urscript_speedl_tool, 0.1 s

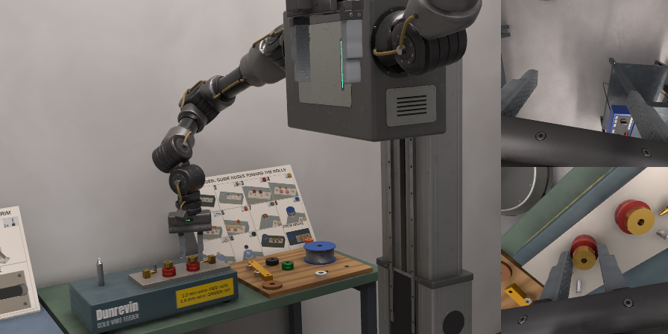R -181 525 1711, 0 100 0, -100 0 -9, 32. L 93 31 859, 0 100 0, 41 0 -91, 110. Base. Camera 1417, -1 17 99, 100 5 0

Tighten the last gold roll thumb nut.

speedl(in_tool([0.000, 0.000, 0.000, 0.02, 0.03, -1.94]), a=5) # right
rq_move(181) # right
speedl(in_tool([0.000, 0.000, 0.000, 0.00, 0.00, 0.00]), a=5) # left
rq_move(0) # left
set_base([0.000, 0.000, 0.00])
